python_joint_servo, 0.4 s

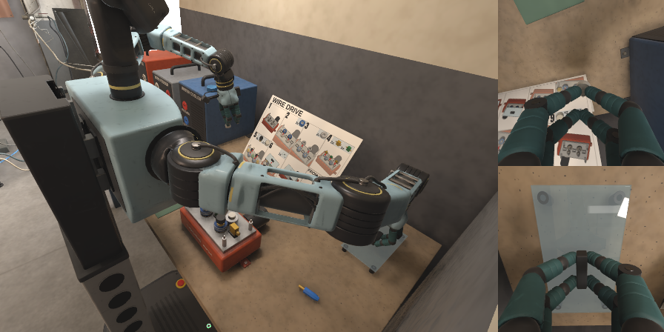R joints 87 58 -104 64 -84 74 96, 536 -456 858, 0 0 -100, 1 100 0, 7, tips 19 -11 130, 19 13 131, -19 13 131, -19 -11 130. L joints 128 45 -119 118 -76 70 138, 446 142 1019, 18 -6 -98, 31 95 0, 3, tips 18 12 129, 19 -7 129, -19 -7 131, -19 4 130. Torso joints 684. Base. Camera -104 -562 1456, 55 59 -58, 76 -65 6
right.servo_j([1.522, 1.014, -1.813, 1.113, -1.464, 1.300, 1.670])
right.gripper.move(0.007)
right.move_thumb(0.019, -0.011, 0.130)
right.move_index(0.019, 0.013, 0.131)
right.move_middle(-0.019, 0.013, 0.131)
right.move_ring(-0.019, -0.011, 0.130)
left.servo_j([2.229, 0.786, -2.084, 2.058, -1.326, 1.224, 2.406])
left.gripper.move(0.003)
left.move_thumb(0.018, 0.012, 0.129)
left.move_index(0.019, -0.007, 0.129)
left.move_middle(-0.019, -0.007, 0.131)
left.move_ring(-0.019, 0.004, 0.130)
torso.move(0.684)
base.move(0.000, 0.000, 0.000)

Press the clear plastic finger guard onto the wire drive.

right.servo_j([1.547, 1.027, -1.808, 1.132, -1.469, 1.326, 1.678])
right.gripper.move(0.000)
right.move_thumb(0.019, 0.015, 0.115)
right.move_index(0.019, -0.026, 0.104)
right.move_middle(-0.019, -0.024, 0.105)
right.move_ring(-0.019, 0.024, 0.105)
left.servo_j([2.230, 0.786, -2.084, 2.059, -1.326, 1.224, 2.406])
left.gripper.move(0.000)
left.move_thumb(0.018, 0.007, 0.127)
left.move_index(0.019, 0.002, 0.125)
left.move_middle(-0.019, 0.006, 0.125)
left.move_ring(-0.019, -0.009, 0.123)
